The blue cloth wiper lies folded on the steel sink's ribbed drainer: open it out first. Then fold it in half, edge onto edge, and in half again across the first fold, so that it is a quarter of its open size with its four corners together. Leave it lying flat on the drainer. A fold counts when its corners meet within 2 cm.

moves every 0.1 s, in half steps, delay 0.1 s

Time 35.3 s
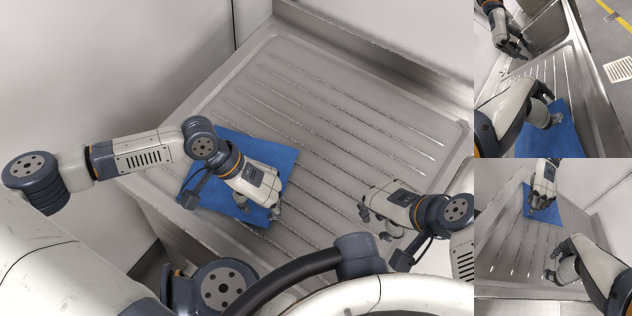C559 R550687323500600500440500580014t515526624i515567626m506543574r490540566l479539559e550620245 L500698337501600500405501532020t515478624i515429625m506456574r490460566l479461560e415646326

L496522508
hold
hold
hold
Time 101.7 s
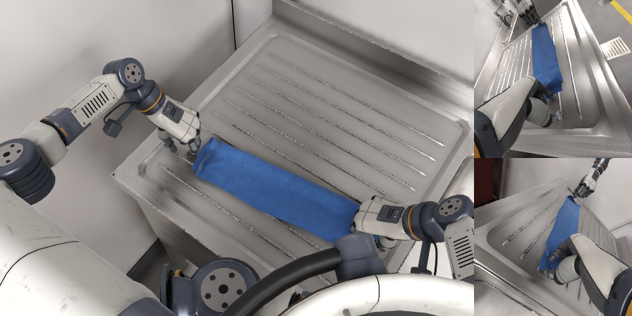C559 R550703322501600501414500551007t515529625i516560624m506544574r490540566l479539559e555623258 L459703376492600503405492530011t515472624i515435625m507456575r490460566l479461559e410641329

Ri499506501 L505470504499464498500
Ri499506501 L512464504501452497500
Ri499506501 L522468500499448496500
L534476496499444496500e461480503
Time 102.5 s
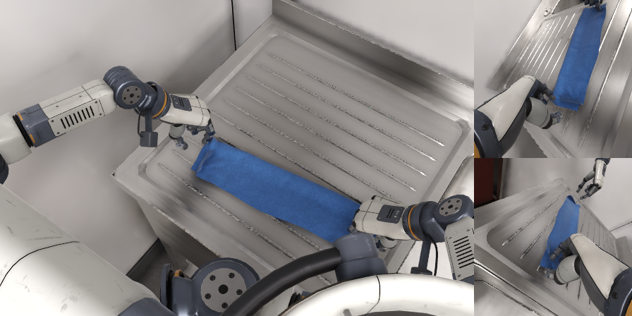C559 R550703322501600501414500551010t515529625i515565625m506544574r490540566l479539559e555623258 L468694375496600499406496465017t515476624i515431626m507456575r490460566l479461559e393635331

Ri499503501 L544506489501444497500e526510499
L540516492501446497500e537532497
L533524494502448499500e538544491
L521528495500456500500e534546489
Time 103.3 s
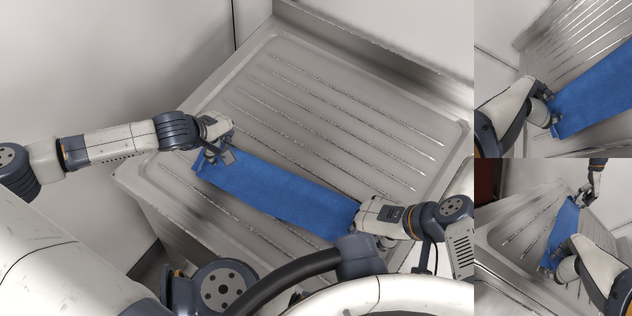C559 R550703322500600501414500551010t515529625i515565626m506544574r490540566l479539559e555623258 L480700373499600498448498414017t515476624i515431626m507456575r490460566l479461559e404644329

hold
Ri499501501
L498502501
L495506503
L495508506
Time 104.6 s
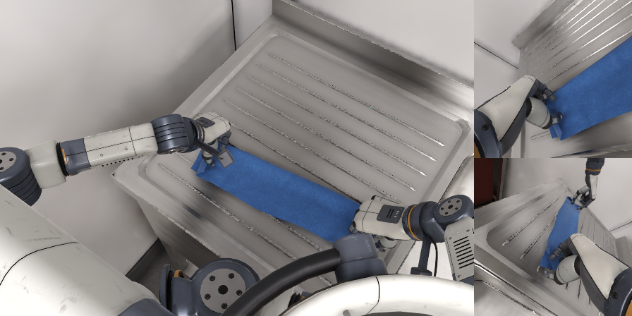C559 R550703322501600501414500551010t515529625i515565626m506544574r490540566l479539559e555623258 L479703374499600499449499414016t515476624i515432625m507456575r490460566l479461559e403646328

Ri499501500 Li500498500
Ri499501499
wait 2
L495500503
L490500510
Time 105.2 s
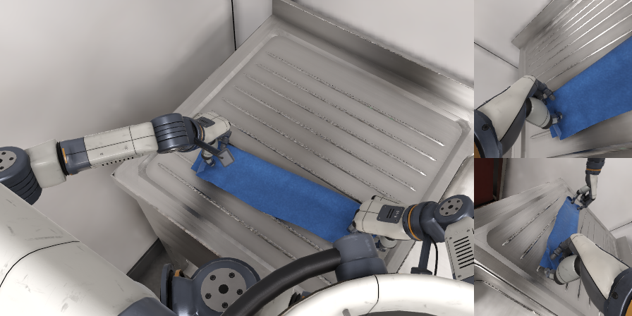C559 R550703322500600501414500551010t515529625i515565625m506544574r490540566l479539559e555623258 L478703374499600498449498414017t515476624i515431625m507456575r490460566l479461559e403645328

L483500514
Ri500500501 L480500516i499500500
L478500518
Ri500499501 L481500518
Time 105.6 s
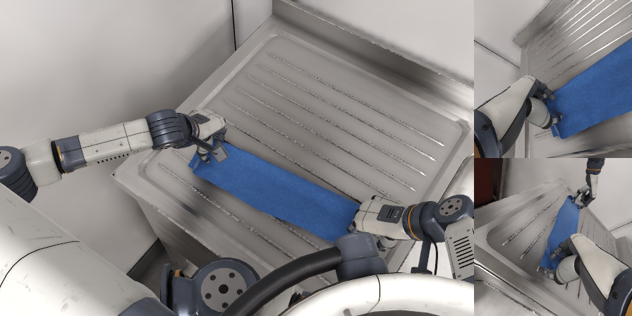C559 R550703322500600501414500551010t515529625i515566625m506544574r490540566l479539559e555623258 L475703376499600498449498414017t515476624i515430625m507456575r490460566l479461559e401645329

L483500517
Ri500499500 L481500515
L480500516
L480502516
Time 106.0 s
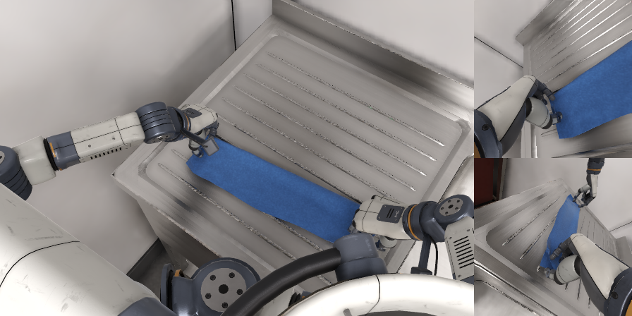C559 R550703322500600501414500551010t515529625i515565626m506543574r490540566l479539559e555623258 L471703380499600498449498414017t515476624i515431625m507456575r490460566l479461559e399645329

Ri500498500 L480502516i501500500
Ri500498499 L481500515
L483490514i500499500
Ri500497499 L485478513
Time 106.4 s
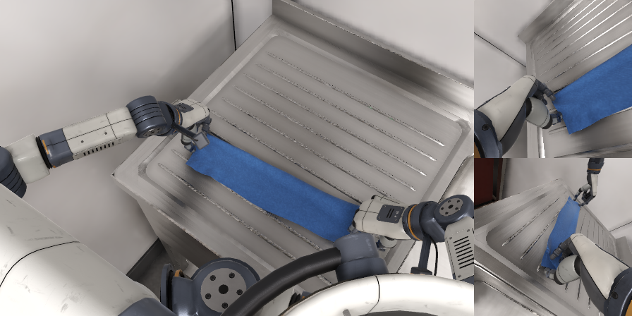C559 R550703322500600501414500551010t515529625i515566626m506543574r490540566l479539559e555623258 L467703383499600498449498414016t515476624i516432625m507456575r490460566l479461559e397645329

L490466510
L495460506
L497474502
L498490501
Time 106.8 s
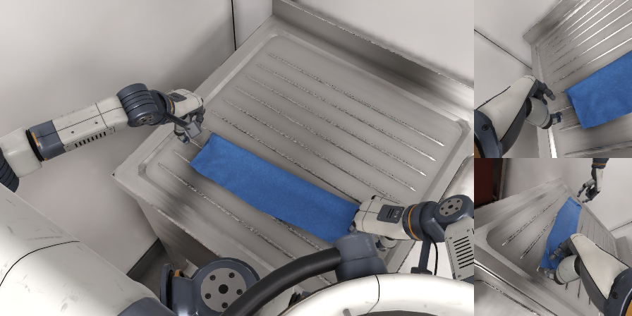C559 R550703322500600501414500551009t515529625i515563625m506543574r490540566l479539559e555623258 L464696385499600498449498414017t515476624i515431625m507456575r490460566l479461559e394642330

L502500499
hold
Ri499500500
Ri499501500
R498496501
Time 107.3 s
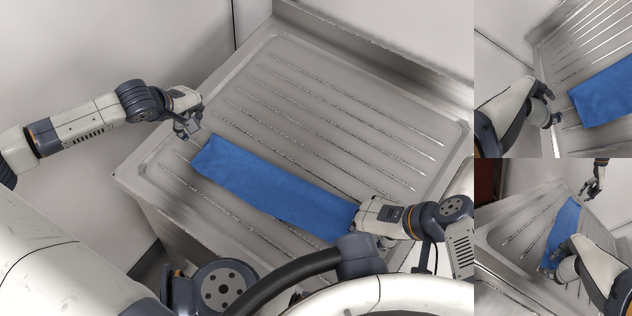C559 R550703322500600501414500551009t515529625i515563625m506543574r490540566l479539559e555623258 L464695386499600498449498414017t515476624i515431625m507456575r490460566l479461559e394641330

R497488502
R492482506
R485482510i500501500
R485486510
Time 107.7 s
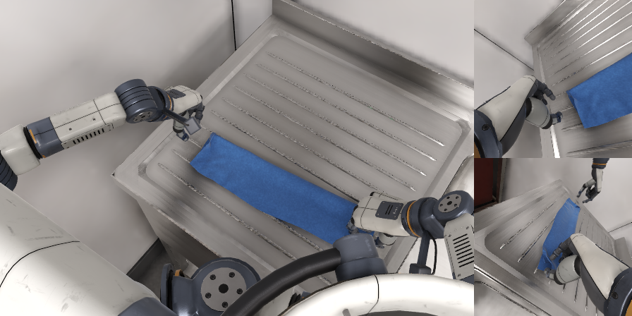C559 R549700323500600501414500550009t515529625i515564625m506544574r490540566l479539559e555623257 L464695386499600498449498414017t515476624i515431625m507456575r490460566l479461559e394641330

hold
R498498501
hold
hold
R492500506501524502500
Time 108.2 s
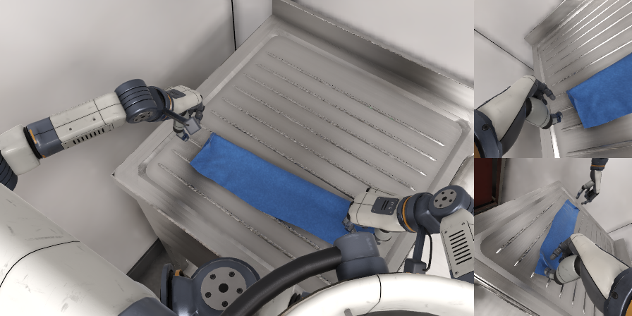C559 R547699324501600501414500551010t515529625i515565625m506544574r490540566l479539559e555622257 L464695386499600498449498414017t515476624i515431625m507456575r490460566l479461559e394641330

R488502511502546503500
R488504511503552505500
R490508510502546503500
R493510505501528502500
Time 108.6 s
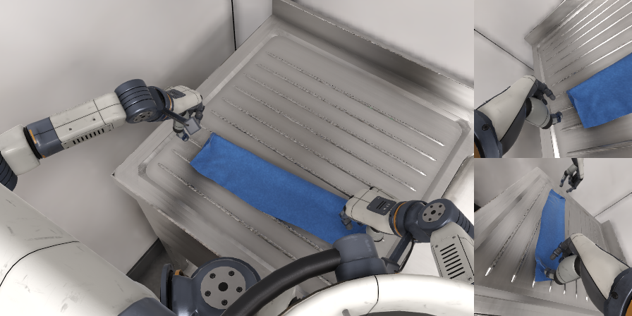C559 R545700326498600502433497575010t515529625i515565625m506544574r490540566l479539559e554620253 L464695386499600498449498414017t515476624i515431625m507456575r490460566l479461559e394641330

R497510502
hold
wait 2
R500502500
R500504500
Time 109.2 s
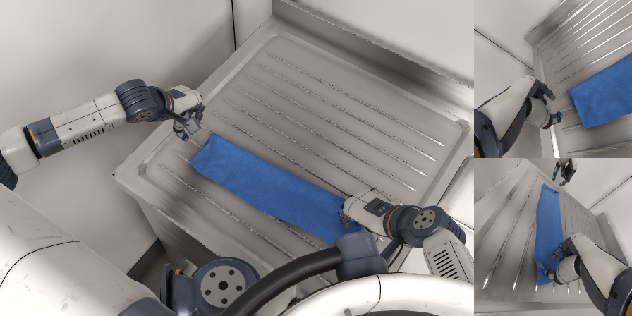C559 R544701326498600502440497580010t515529625i515565625m506544574r490540566l479539559e553620252 L464695386499600498449498414017t515476624i515431625m507456575r490460566l479461559e394641330

R500508500
R500510500
R500510500
R500510500
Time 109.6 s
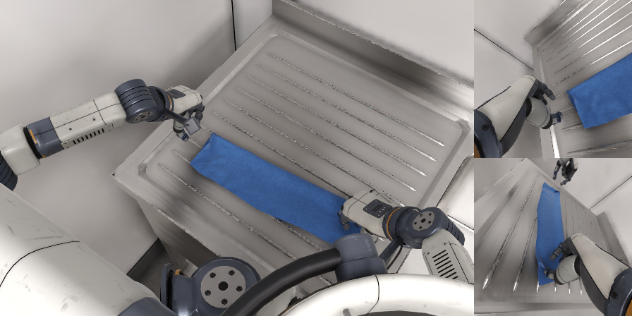C559 R544703326498600502439497579010t515529625i515565625m506544574r490540566l479539559e554620253 L464695386499600498449498414017t515476624i515431625m507456575r490460566l479461559e394641330

R500510500
R500500500
hold
hold
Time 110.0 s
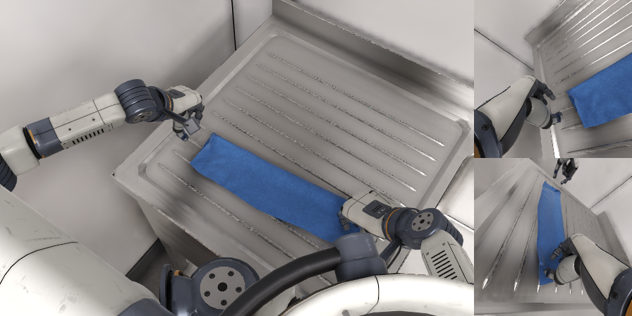C559 R544703326499600502439497580010t515530625i515565625m506544574r490540566l479539559e554620253 L464695385499600498449498414017t515476624i515431625m507456575r490460566l479461559e394641330

hold
hold
hold
Rt499492499i500507500
R501502497496500498500t499482499i500515500
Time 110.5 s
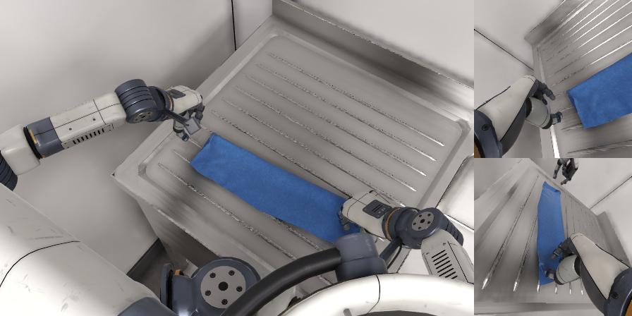C559 R544703326498600502439497579011t515529624i515566625m506544574r490540566l479539559e554621253 L464695386499600498449498414017t515476624i515431625m507456575r490460566l479461559e394641330

R502502496t500479499
R504502495496500498500t500482499
R504502495t501489499
R504502495t500501500i500502500
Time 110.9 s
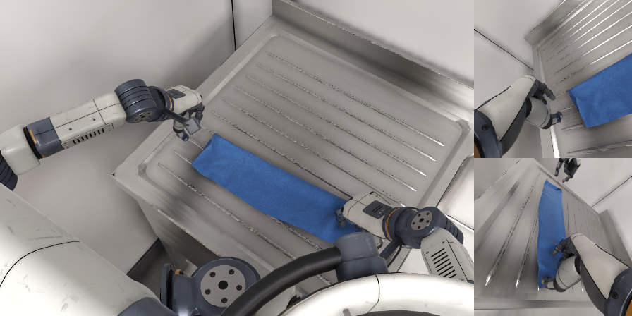C559 R545704325500600499439500580039t515507623i515579625m506544574r490540566l479539559e554619254 L464695386499600498449498414017t515476624i515431625m507456575r490460566l479461559e394641330

R504502495t500507501i500496500
R504502495t500513501i500491500m500500498r500501498l500501498
R504502495t501514500i501487499m500500497r500500497l501500497
R504502495t501512499i501489498m500500497l501501497
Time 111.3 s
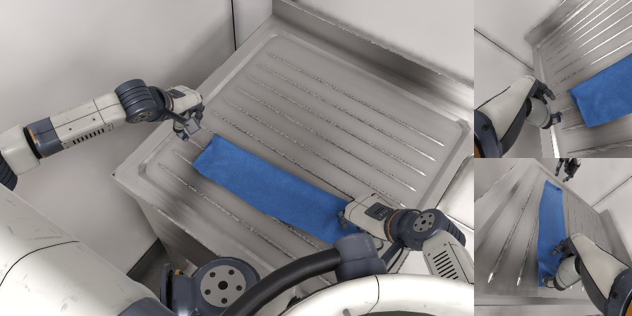C559 R545704324500600500439500580029t515515624i515575625m506544573r490540565l478539558e553620253 L464695386499600498449498414017t515476624i515431625m507456575r490460566l479461559e394641330

R504502495i501493499m500500497r500500497l501501497
R505502497t500503500i500497500m500500497r500500497
R505500497t500500501i500499501m500500497l500500498
R502502496i499500501m500500497r500501498l500500499
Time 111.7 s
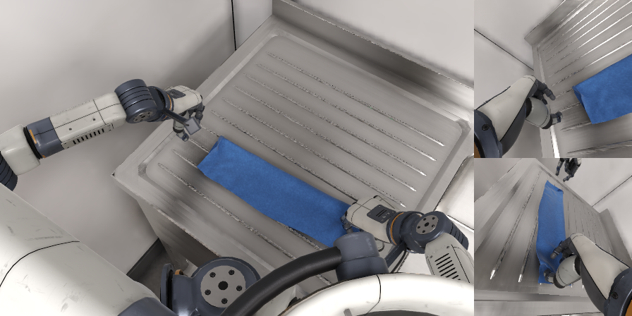C559 R546704324500600500439500580016t516524623i516567624m506544569r490540561l479540555e553620252 L464695386499600498449498414017t515476624i515431625m507456575r490460566l479461559e394641330

Rm500500499r500501499
Ri500499500m500500501r500501501l500500501
Rt500501500i500499500m500500503r500500502l500500502
Rm500500503r500500503
Rm500500503l500499502
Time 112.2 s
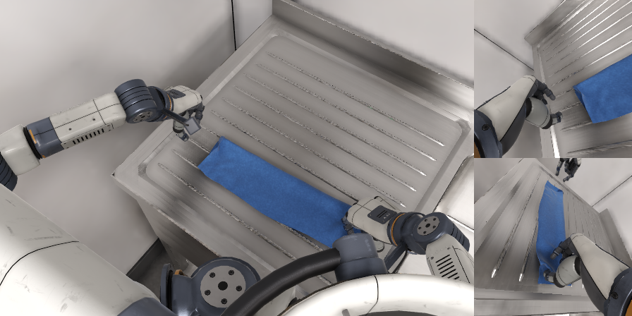C559 R546704323500600500439500580016t516524624i516567625m506543569r490541562l479540556e553620252 L464695386499600498449498414017t515476624i515431625m507456575r490460566l479461559e394641330

R500500500t499500500r500500502
R500492500m500500502l501499502
R500484500
R497478502r500500501
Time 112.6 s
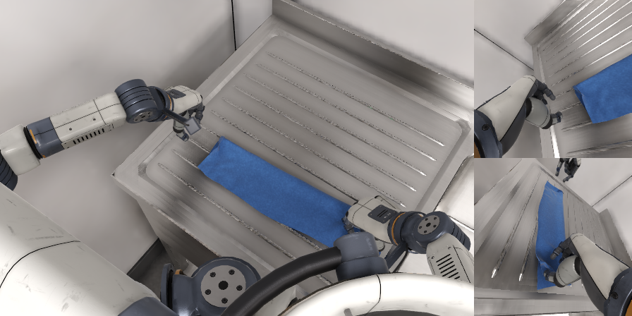C559 R546702323500600499439500580015t515525624i516566625m506543572r490541564l479539558e553619251 L464695386499600498449498414017t515476624i515431625m507456575r490460566l479461559e394641330

R493478505t500490500i500512500m500500502r500500502l500500502
Rm500500502
R498496501i499511500
hold
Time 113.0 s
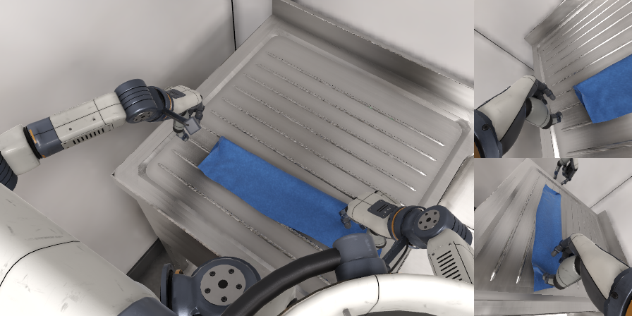C559 R545699324500600499439501580028t515517624i515576625m506543573r490541566l479539560e552618251 L464695386499600498449498414017t515476624i515431625m507456575r490460566l479461559e394641330

Ri500502500
R498500501503500501500t500510500i500493500 L505500497
R494500502504500502500t500513500i500488500 L521500481500502500500
R489498502505502504500t500512500i500488500 L539500466
R488496504508504504500t500501500i500499500 L546504458502502499500
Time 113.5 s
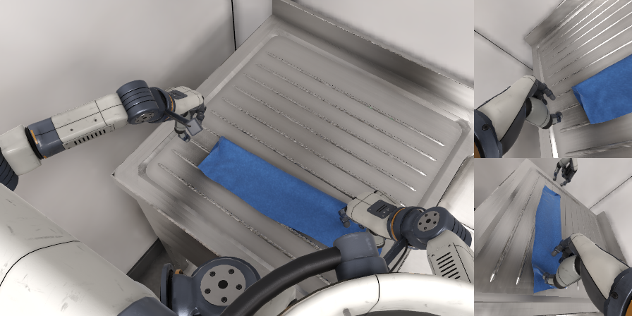C559 R545699324499600501439499580021t515522624i515573625m506543574r490541566l479539560e552618250 L466695384499600498449498414017t515476624i515431625m507456575r490460566l479461559e395641330

R488498504508504504500t501504499i501495499m500500499r500500499l500500499 L546508458502504499500
R487498502506504505500t500503500i500496500m500500501r500499500l500501500 L546516461
R487500502506504505500t500502500i500496500m500501500 L542522466500502500500
R491500501505504504500t500505499i500494499m500500498r500500498l500500498 L527528479500502500500
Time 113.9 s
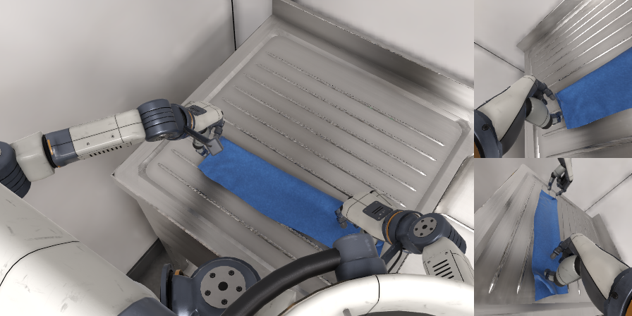C559 R542698325496600506442493581012t515528624i516566625m507543573r490541565l479539559e551619248 L476697375500600499447499415017t515476624i515431625m507456575r490460566l479461559e400643329

R493500500504502502500t500501500i500499500m499500500r499500500l500499500 L510524490
Rt500505499i500495499m500500499r500500499l500500499 L503514498
Rt500499500i500501500m500500502r500500501l501500501
Rt500504499i500495499m500500499r500500499l501500499 L500500500
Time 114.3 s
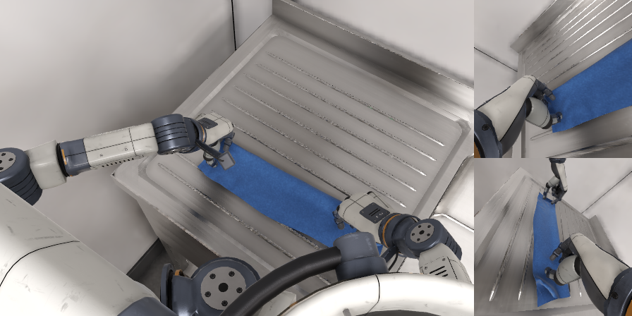C559 R540698325494599509443489582006t515532623i515562625m506543573r490540565l478539559e551620246 L480702372500600499446499416017t515476624i515431625m507456575r490460566l479461559e403646328

Rt500497501i500503501m500500502r500500501l500500501
Rm500500501l500500501 L498502501
L498506501
L498510501
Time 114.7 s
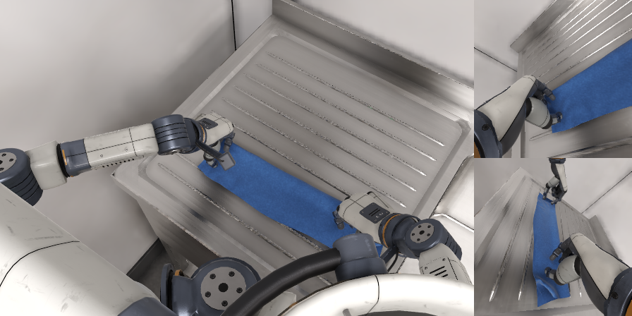C559 R540698325494599509443489582008t515530624i516564625m507543574r490540566l479539560e551620246 L480702372500600499446499416017t515476624i515431625m507456575r490460566l479461559e403646328

L500510500
L500510500
L500512500500502500500
L500500500500500500500
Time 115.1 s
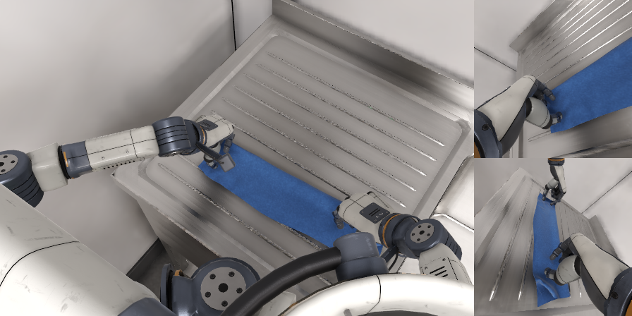C559 R540698325494599509443489582009t515529624i516564625m507543574r490540566l479539560e551620246 L480703373500600500446500416017t515476624i515431625m507456575r490460566l479461559e403647328

hold
hold
hold
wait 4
L497502499500502500500i499500501
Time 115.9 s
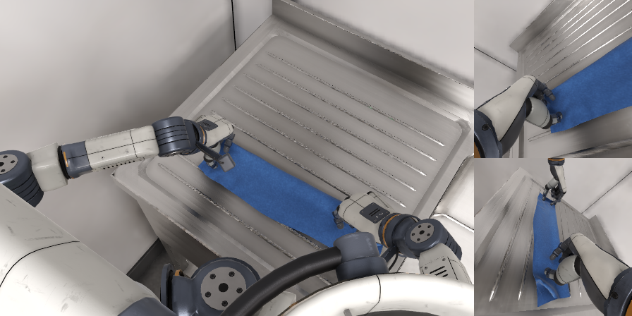C559 R540698325494599509443489582009t515529624i516564625m507543574r490540566l479539560e551620246 L480703372500600500446499416017t515476624i515431625m507456575r490460566l479461559e403647328

L494504502
L488504508
L484504511498500501500
L479504515i500499500
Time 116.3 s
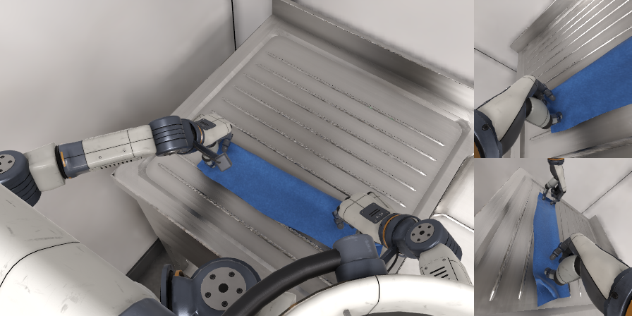C559 R540698325494599509443489582009t515529624i516564625m507543574r490540566l479539560e551620246 L479703373500600500445500416017t515476624i515431626m507456575r490460566l479461559e402647328

L479506515
L477506513
L479504512i500498500
L487504509
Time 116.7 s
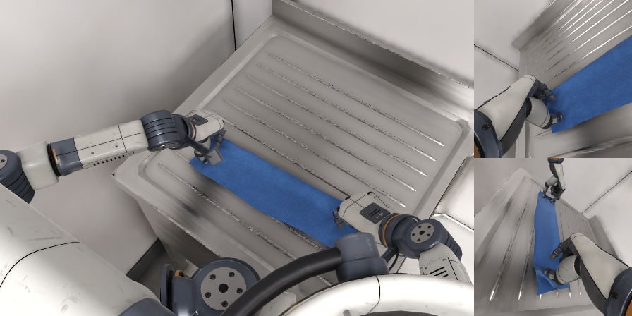C559 R540698325494599509443489582009t515529624i516564625m507543574r490540566l479539560e551620246 L474703376500600500445500416017t515476624i515431626m507456575r490460566l479461559e399647328

hold
hold
hold
R505510497
R507518493 Li499498500
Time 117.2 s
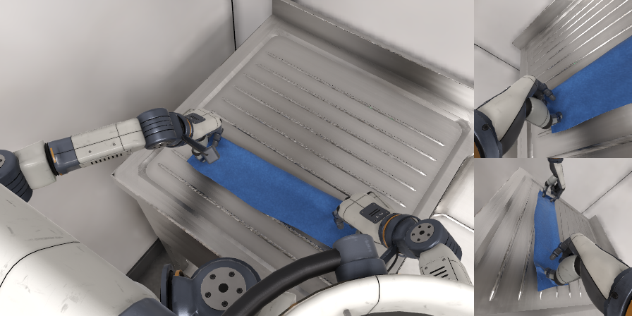C559 R540698325494599509443489582009t515529624i516564625m507543574r490540566l479539560e551621246 L474703377500600499445499416017t515476624i515431625m507456575r490460566l479461559e399647328

R504514495
R502504499499502498500
hold
hold
